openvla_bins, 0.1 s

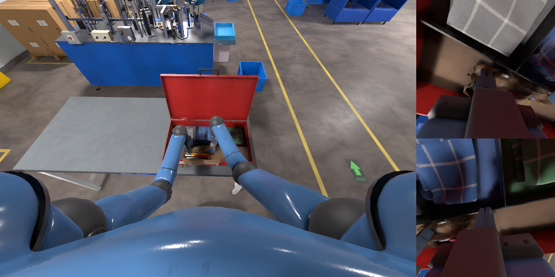R 46 33 946, 0 53 85, 100 5 -3, 3. L -140 69 943, 5 47 88, 95 -30 10, 2. Base. Head 0 58. Camera 1671, 0 -53 -85

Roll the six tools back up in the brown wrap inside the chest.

128 127 126 128 131 134 6 128 126 125 127 126 124 3 128 128 128 128 128
